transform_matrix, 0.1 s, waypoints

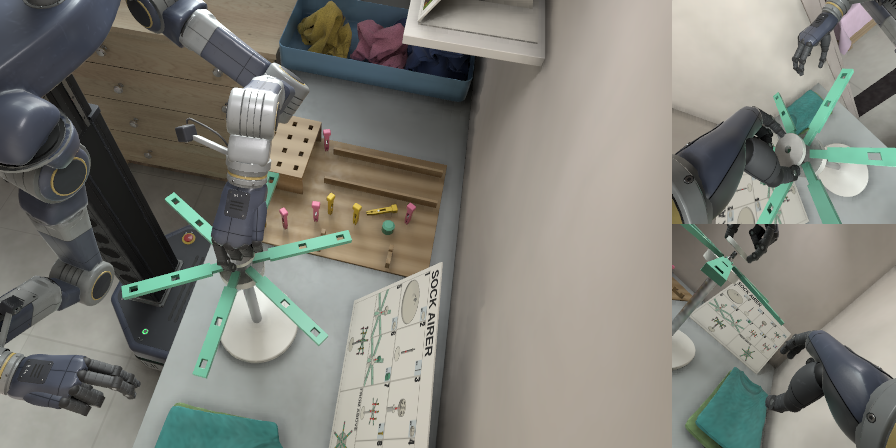R 255 -476 1047, 59 -2 -81, 80 21 57, 70, tips 15 4 125, 24 89 126, 6 89 125, -10 40 66, -21 39 60. L 389 -227 1142, 3 -2 -100, -1 100 -2, 33, tips 16 -13 124, 15 -77 125, 6 -45 62, -10 -42 56, -22 -42 51. Base. Camera 623 -575 1893, -10 50 -86, 97 25 3
right matrix: -0.157 0.795 0.586 0.255 0.977 0.210 -0.022 -0.476 -0.141 0.569 -0.810 1.047; gripper: 0.070; thumb: 0.015 0.004 0.125; index: 0.024 0.089 0.126; middle: 0.006 0.089 0.125; ring: -0.010 0.040 0.066; little: -0.021 0.039 0.060
left matrix: -1.000 -0.006 0.026 0.389 -0.007 1.000 -0.018 -0.227 -0.026 -0.018 -1.000 1.142; gripper: 0.033; thumb: 0.016 -0.013 0.124; index: 0.015 -0.077 0.125; middle: 0.006 -0.045 0.062; ring: -0.010 -0.042 0.056; little: -0.022 -0.042 0.051
base: 0.000 0.000 0.000

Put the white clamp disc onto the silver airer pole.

right matrix: -0.161 0.794 0.586 0.255 0.977 0.214 -0.021 -0.475 -0.142 0.569 -0.810 1.047; gripper: 0.071; thumb: 0.015 0.003 0.124; ring: -0.010 0.041 0.065; little: -0.022 0.040 0.059
left matrix: -1.000 -0.006 0.020 0.388 -0.007 1.000 -0.021 -0.227 -0.020 -0.021 -1.000 1.138; gripper: 0.019; thumb: 0.017 -0.026 0.122; index: 0.016 -0.065 0.124; ring: -0.010 -0.041 0.057; little: -0.021 -0.041 0.052
base: 0.001 0.000 0.000
